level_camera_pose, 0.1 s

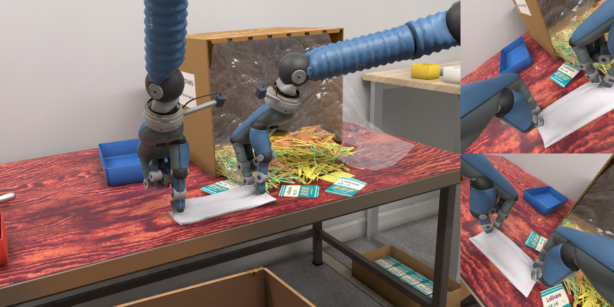R 42 440 1169, 3 97 -24, -64 20 74, 0, tips 26 60 198, 30 85 200, 11 72 101, -19 69 90. L -156 439 1081, 8 98 -19, 41 -20 -89, 0, tips 27 -60 199, 31 -84 200, 11 -72 101, -19 -69 90. Camera 473, -2 29 96, 100 6 0
R511610542503597476436520574000t500500500i500500500m500500500r500500500 L461610520508598481541480411000t500500500i500500500m500500500r500500500

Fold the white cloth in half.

Rt501510497i501491497 Lt501487496i502511496
